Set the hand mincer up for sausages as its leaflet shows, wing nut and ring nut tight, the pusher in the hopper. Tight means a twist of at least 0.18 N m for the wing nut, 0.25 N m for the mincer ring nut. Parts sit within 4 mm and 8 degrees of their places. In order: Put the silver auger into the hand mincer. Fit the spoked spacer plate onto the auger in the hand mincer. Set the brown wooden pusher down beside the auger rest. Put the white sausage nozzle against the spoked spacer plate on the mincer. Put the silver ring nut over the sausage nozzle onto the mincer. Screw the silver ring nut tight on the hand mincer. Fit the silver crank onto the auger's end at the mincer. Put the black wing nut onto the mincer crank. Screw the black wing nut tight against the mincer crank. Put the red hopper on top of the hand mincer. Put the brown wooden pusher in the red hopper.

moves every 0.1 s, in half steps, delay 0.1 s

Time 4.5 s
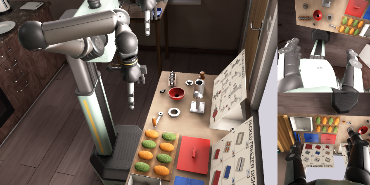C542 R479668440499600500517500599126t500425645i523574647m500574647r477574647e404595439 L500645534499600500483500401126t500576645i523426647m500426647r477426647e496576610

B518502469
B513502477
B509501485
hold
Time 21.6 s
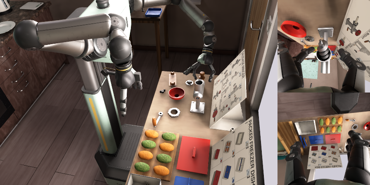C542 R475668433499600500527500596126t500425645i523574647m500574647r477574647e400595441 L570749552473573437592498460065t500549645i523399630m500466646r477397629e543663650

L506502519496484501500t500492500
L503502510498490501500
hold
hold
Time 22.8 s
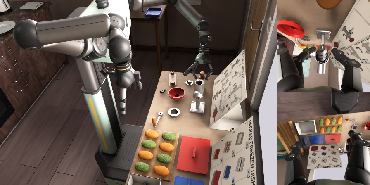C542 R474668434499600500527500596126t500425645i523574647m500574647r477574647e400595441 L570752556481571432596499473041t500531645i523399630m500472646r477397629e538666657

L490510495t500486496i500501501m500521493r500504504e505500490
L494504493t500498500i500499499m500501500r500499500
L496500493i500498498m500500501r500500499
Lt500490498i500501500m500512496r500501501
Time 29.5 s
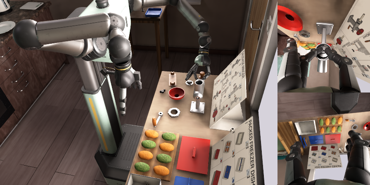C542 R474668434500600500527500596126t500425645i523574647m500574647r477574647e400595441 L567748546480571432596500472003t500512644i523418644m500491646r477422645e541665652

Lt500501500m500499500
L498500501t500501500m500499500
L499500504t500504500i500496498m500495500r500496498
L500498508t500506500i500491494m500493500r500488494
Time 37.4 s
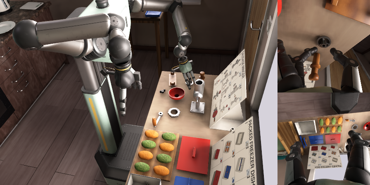C542 R474668434500600500527500596126t500425645i523574647m500574647r477574647e400595441 L557776583526596504487500599035t500527645i523398629m500475647r477402633e540677648

L496514501
L499510502
hold
hold
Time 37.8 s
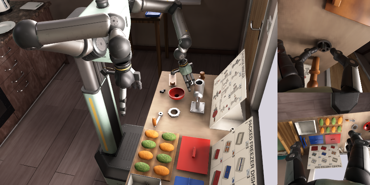C542 R474668434500600500527500596126t500425645i523574647m500574647r477574647e400595441 L556780583526597504487500599035t500527645i523398629m500475647r477402633e539679647

L498498501
hold
Lt500499500m500502500
Lt500495500m500505500
L500498500m500505500
Lt500495500m500505500
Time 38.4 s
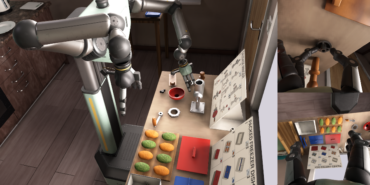C542 R474668434500600500527500596126t500425645i523574647m500574647r477574647e400595441 L556780583526597504487500599032t500526645i523398629m500477647r477402633e539679647

Lt500495500m500505500
Lt500496500m500505500
Lt500496500m500505500
Lt500496500m500505500
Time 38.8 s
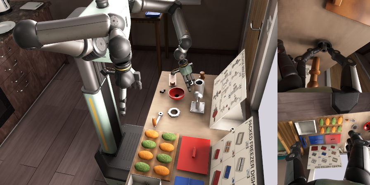C542 R474668434500600500527500596126t500425645i523574647m500574647r477574647e400595441 L557780583526597504487500599020t500520645i523398629m500483647r477402633e539679647

Lt500496500m500505500
Lt500496500m500505500
Lt500497499m500506498
Lt500490496i500505504m500516492r500498498
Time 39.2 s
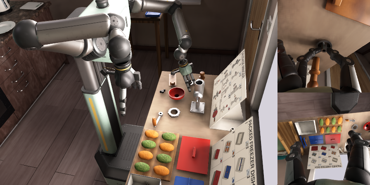C542 R474668434500600500527500596126t500425645i523574647m500574647r477574647e400595441 L557780582526597504487500599013t500517645i523398629m500486648r477402633e539679647

Lt500484493i500506505m500526486r500501501
L498498501t500482491i500506505m500527485r500504503
L498486501t500482492i500506505r500505504
L498474501498500501500i500506505r500505504
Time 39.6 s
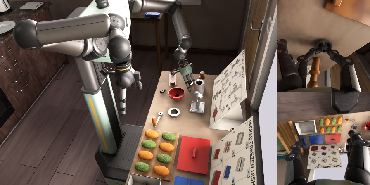C542 R474668434500600500527500596126t500425645i523574647m500574647r477574647e400595441 L557779582526597504487500599010t500516644i523403634m500488646r477405636e539679647

L500462500492496502500i500507505m500527486r500505503
L503456495485490506500i500507504r500503502
L510458485467478514500i500506504r500503502e483472555
L514466477450466521500i500506504r500504503
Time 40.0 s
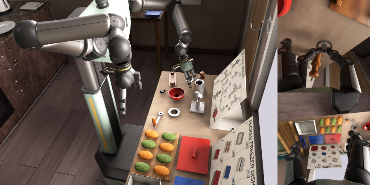C542 R474668434500600500527500596126t500425645i523574647m500574647r477574647e400595441 L557770580521598493478512597010t500516644i523412640m500488646r477411640e537674654

L519466474443462527500i500506503r500503502
L521468471440462532500i500503501r500501500
L521468471442464536500i500501500r500498499
L521468471443464541500i500503501
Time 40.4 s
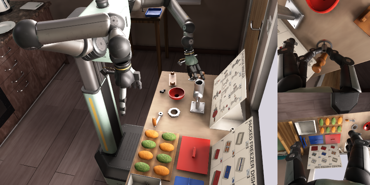C542 R474668434500600500527500596126t500425645i523574647m500574647r477574647e400595441 L561764574508592461450538578010t500516644i523417643m500488646r477416643e530673666

L521470471447468547500i500505502
L520472469450470550500
L520472469453472553500
L518472468454478555500
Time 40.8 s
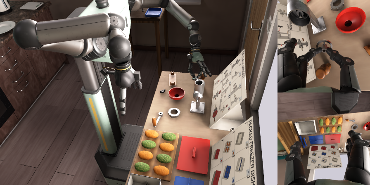C542 R474668434500600500527500596126t500425645i523574647m500574647r477574647e400595441 L566757566493570429421539547010t500516644i523421645m500488646r477413641e525676670

L518472468455482559500e509536468
L518472468459486560500
L512476469467490551500
L506482471474492539500
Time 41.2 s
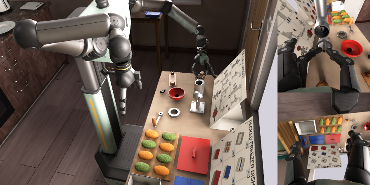C542 R475668434500600500527500596126t500425645i523574647m500574647r477574647e400595441 L570750558478535409404508526010t500516644i523422645m500488646r477413641e527686662

L497490470485496521500
L491494469
L490496474498500501500
L491498482
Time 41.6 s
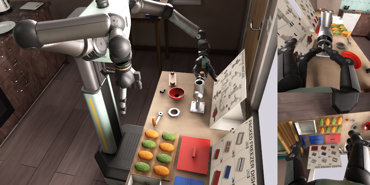C542 R474668434500600500527500596126t500425645i523574647m500574647r477574647e400595441 L570748552477526406403501524010t500516644i523422645m500488646r477413641e527689659

hold
L498498499
hold
hold
L498500499498500501500
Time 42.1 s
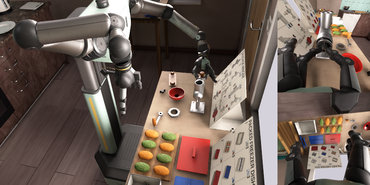C542 R474668434499600500527500596126t500425645i523574647m500574647r477574647e400595441 L569748550477526406403501524010t500516644i523422645m500488646r477413641e527690658

L496502495494500502500
L496502493492500502500
L496500495
L499500496
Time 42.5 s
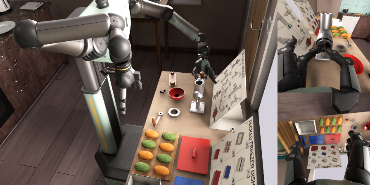C542 R474668434500600500527500596126t500425645i523574647m500574647r477574647e400595441 L568749549476522405403500524010t500516644i523422645m500488646r477413641e527692656

L498498494
L496498495
hold
L498498499
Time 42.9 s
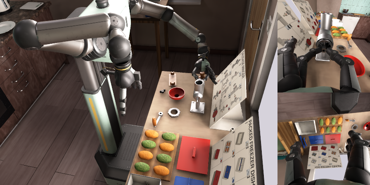C542 R474668434499600500527500596126t500425645i523574647m500574647r477574647e400595441 L568749548476522405403500524010t500516644i523422645m500488646r477413641e527692656

L497498497
L497498497
L497498497
L497498497
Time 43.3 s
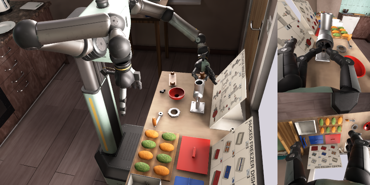C542 R474668434500600500527500596126t500425645i523574647m500574647r477574647e400595441 L568749547476522405403500524009t500516644i523422645m500489646r477413641e527693655

L496498493
L495498491
L498498501
Lt500482492m500525487
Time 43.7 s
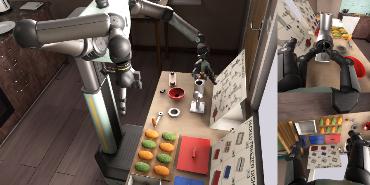C542 R474667434500600500527500596126t500425645i523574647m500574647r477574647e400595441 L568749547477522405403500524009t500516644i523422645m500489646r477413641e527693655

hold
hold
hold
hold
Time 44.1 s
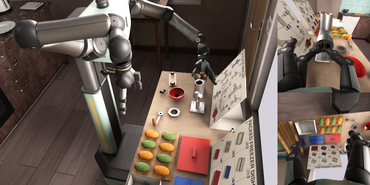C542 R474668434500600500527500596126t500425645i523574647m500574647r477574647e400595441 L568749546476522405403500524009t500516644i523422645m500489646r477413641e527693655

hold
L498498501
L497498497
L496498493
L496498493
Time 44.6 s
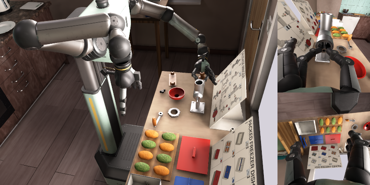C542 R474668434500600500527500596126t500425645i523574647m500574647r477574647e400595441 L568749546476522405403500524009t500516644i523422645m500489646r477413641e527693655

L496498493
L496498493
L495498491
L495498491
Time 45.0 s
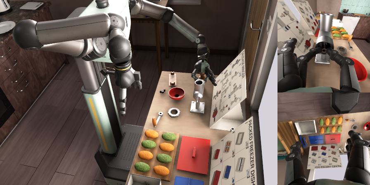C542 R474668434500600500527500596126t500425645i523574647m500574647r477574647e400595441 L567749544476522405403500524009t500516644i523422645m500489646r477413641e527694654

hold
L498498499
hold
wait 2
L497498497
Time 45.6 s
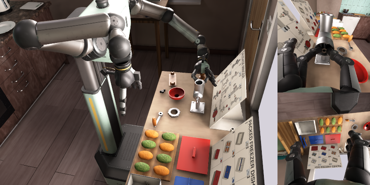C542 R474668434500600500527500596126t500425645i523574647m500574647r477574647e400595441 L567749543476522405403500524009t500516644i523422645m500489646r477413641e527694654

L496498495
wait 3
L498498501
hold
hold
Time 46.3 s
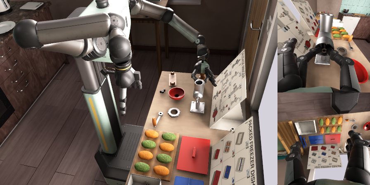C542 R474668434499600500527500596126t500425645i523574647m500574647r477574647e400595441 L567749543477522405403500524009t500516644i523422645m500489646r477413641e527694654

hold
L498498501
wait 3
Lt500484493m500522490r500499499
Lt500493497m500509496
Lt500501500m500501500r500499500
Lm500499500r500498499
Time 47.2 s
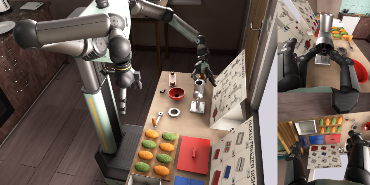C542 R474668434500600500527500596126t500425645i523574647m500574647r477574647e400595441 L567749543476522405403500524010t500516644i523422645m500488646r477415642e527694654

Lt500501500
Lt500501500m500499500
Lt500503500m500497500
Lt500505500m500495500
Lm500494500
Lt500506501
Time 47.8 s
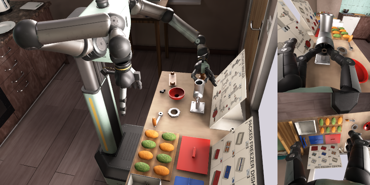C542 R474668434499600500527500596126t500425645i523574647m500574647r477574647e400595441 L567749543477522405403500524013t500518644i523422645m500487645r477412641e527694654

Lt500506501m500494501
Lt500507501m500493501
Lm500493502
Lt500507502m500492503
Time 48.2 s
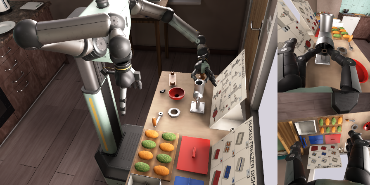C542 R474668434499600500527500596126t500425645i523574647m500574647r477574647e400595441 L567749543477522405403500524015t500519643i523422645m500486644r477412641e527694654

L495498497t500508502
Lm500492503
Lm500491503
Lt500509502
Lt500509503m500490504
hold
L494498500t500510503m500489504
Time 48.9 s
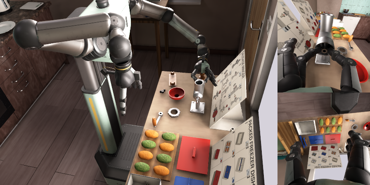C542 R475668434499600500527500596126t500425645i523574647m500574647r477574647e400595441 L567749543477522405403501524015t500519643i523422645m500486645r477412641e527694654

L495498506m500488503
L496498514t500510503m500488503
L497498524
L497498520
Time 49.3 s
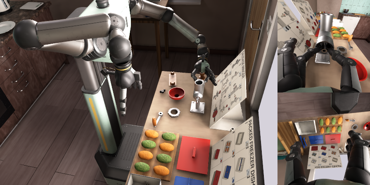C542 R475668434499600500527500596126t500425645i523574647m500574647r477574647e400595441 L567749545477522405403501524025t500522645i523422645m500480648r477412641e527694655

Lm500502499
L499500502t500499499i500480488r500490493
Lt500495498i500476484m500508497r500485488
Lt500488496i500483489m500517494r500488491
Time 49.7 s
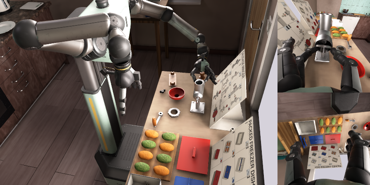C542 R474668434500600500527500596126t500425645i523574647m500574647r477574647e400595441 L567749547476522405403501524034t500528646i523412640m500476648r477408638e527693656

Lt500483495i500499500m500526490r500496497
Li500505504r500503502
Lt500490497i500506505m500514495r500507505
L500496500506504498500t500498500i500507505m500498502r500506505
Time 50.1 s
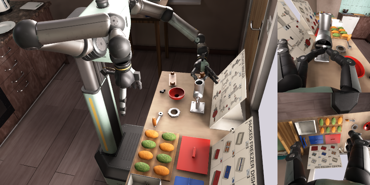C542 R474668434500600500527500596126t500425645i523574647m500574647r477574647e400595441 L567749547476522405403500524000t500514642i523405635m500498640r477404634e527693656

L501494498510508499500t500503503i500492493m500486507r500492494
L501500502496498501500i500491492
Lt500503502i500491492
Lm500496501
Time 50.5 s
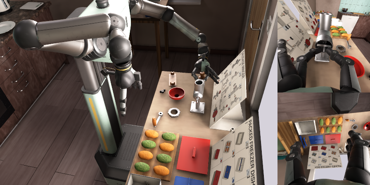C542 R475668433499600500527500596126t500425645i523574647m500574647r477574647e400595441 L567750547476522406403500525011t500516644i523400631m500487646r477399631e528692655

Li500498499
L496500501
L498500501504500499500t500498500m500502500
L499498502510502497500t500496500m500505500
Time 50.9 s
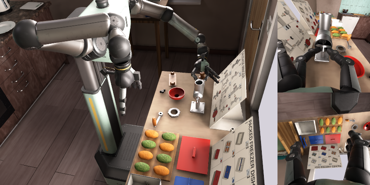C542 R474668434500600500527500596126t500425645i523574647m500574647r477574647e400595441 L567749547476522406403500525015t500517645i523397629m500485646r477398629e527693656

L500498506515502496500t500501500
L502500508521502494500t500501500m500505500
L502502508525504493500m500505500
L501508504525504493500m500505500
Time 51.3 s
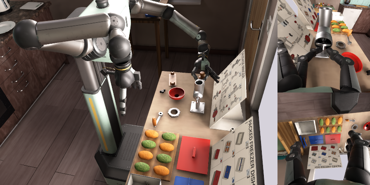C542 R474668434500600500527500596126t500425645i523574647m500574647r477574647e400595441 L568750548475535410404500526009t500517645i523397629m500490647r477397629e529690657

L498512501523502493500m500505500
L497514497519500494500t500496499m500504498r500501501
L494514495515500496500t500499500m500501500r500500499
L496510495510500497500t500496500m500501500r500500499
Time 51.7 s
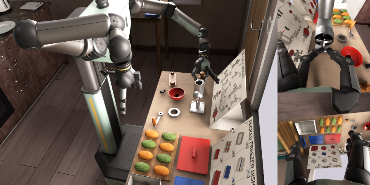C542 R474668434500600500527500596126t500425645i523574647m500574647r477574647e400595441 L567753548476550417404500527003t500516645i523397629m500496646r477398629e531686656

L497506497t500496500r500499499
L498504499502500499500t500495500
Lt500495500
Lt500495500
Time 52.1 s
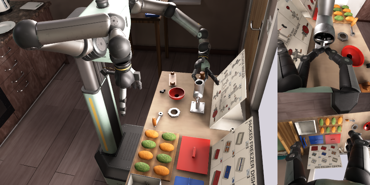C542 R474668434500600500527500596126t500425645i523574647m500574647r477574647e400595441 L567755547477553419404500527000t500512645i523397629m500495646r477397628e532686654

Lt500495500
L498498501t500499500
L499498498t500496498i500501501m500507497r500502502
L498496494t500493497i500505504m500512495r500506505
L498496494i500508506r500506505
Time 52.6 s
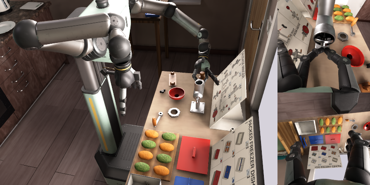C542 R474668434500600500527500596126t500425645i523574647m500574647r477574647e400595441 L567755547477553419404500527000t500510645i523398629m500495647r477397629e532686654

L499494496t500494497r500506505
L500492500i500506505r500506505
L500490500i500507504r500507505
L499490502i500507504r500507505
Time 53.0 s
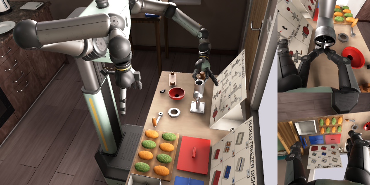C542 R474668434500600500527500596126t500425645i523574647m500574647r477574647e400595441 L568754546477553419404500527000t500509645i523405636m500496647r477404635e533686653

L499490502i500507504r500507504
L499490502i500507504r500507504
L499490502i500507504r500507504
L499490502t500495498i500507503m500507497r500507503
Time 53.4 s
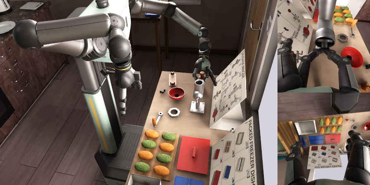C542 R474668434500600500527500596126t500425645i523574647m500574647r477574647e400595441 L568752546477553419404500527000t500509645i523416642m500496646r477414641e533685654

L499490502i500502501m500508496r500504502
L498490501t500494498m500509496
L498490501t500494497i500499500m500510495
L498492501i500501501r500502501
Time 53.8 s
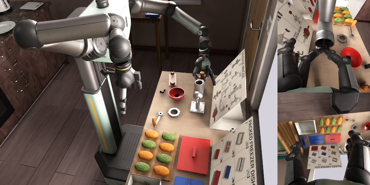C542 R474668434500600500527500596126t500425645i523574647m500574647r477574647e400595441 L568750546477553419404500527000t500509645i523419644m500496647r477419644e533684655

L498492501i500503501
L498492499i500503501r500503501
L497494497
L496496495
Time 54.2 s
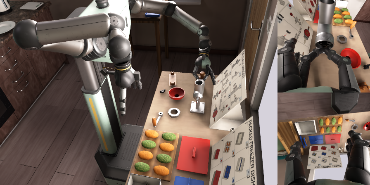C542 R474668434500600500527500596126t500425645i523574647m500574647r477574647e400595441 L568749546477553419404500527000t500509645i523422645m500496646r477421644e533684655

L496496493
L496498493
L496498493
L496498493
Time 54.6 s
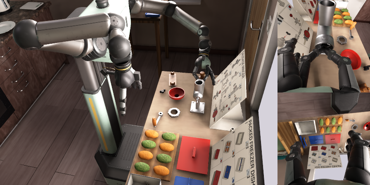C542 R474668434500600500527500596126t500425645i523574647m500574647r477574647e400595441 L567748544477553419404500527000t500509645i523422645m500497646r477422645e533684654

L496496493
Lm500509496
hold
L496498495
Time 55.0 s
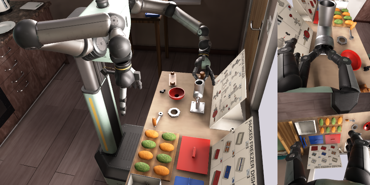C542 R474668434499600500527500596126t500425645i523574647m500574647r477574647e400595441 L567749544477553419404500527000t500510645i523422645m500497646r477422645e533684654

hold
L498498499t500494498m500507497r500499500
L501498510t500503500i500492496m500496500r500491496
L505498526501500498500t500517500i500486492m500480501r500483491
L509498537510504491500t500524500i500482489m500472500r500486492e506474513
L510498543520510482500t500521500i500486491m500476500r500488491
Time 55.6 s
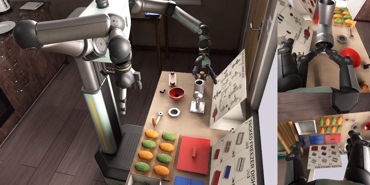C542 R474668434499600500527500596126t500425645i523574647m500574647r477574647e400595441 L568749547477555420404501528013t500517645i523413640m500487646r477410639e533684655

L513500544531516472500i500490493r500492494
L510502543538522466500i500493494m500494500r500491493
L510500543541528463500
L511500545544532464500
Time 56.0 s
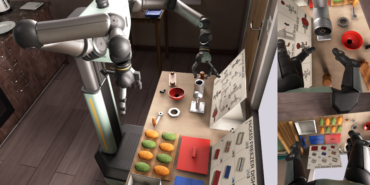C542 R474668434499600500527500596126t500425645i523574647m500574647r477574647e400595441 L571749558483580442412514545048t500534645i523399630m500468646r477398630e537672655

L514502548544536466500
L513502551545542468500
L514502554545546470500e530454452
L514504556544550473500e527456450
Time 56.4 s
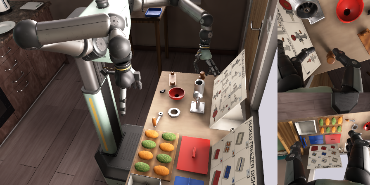C542 R474668434499600500527500596126t500425645i523574647m500574647r477574647e400595441 L574751568491595471430515570049t500534645i523398629m500467646r477398630e542665650

L512502549536544481500e523458456
L507502538528536488500e517464464
L506500529521526492500e509470474
L504500520513518494500e508478479
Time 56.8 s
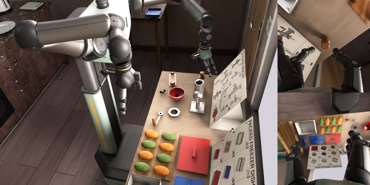C542 R474668434499600500527500596126t500425645i523574647m500574647r477574647e400595441 L576752578499600496457503590049t500534645i523398629m500467646r477398630e546656642

L501500510
hold
hold
hold
L496512499
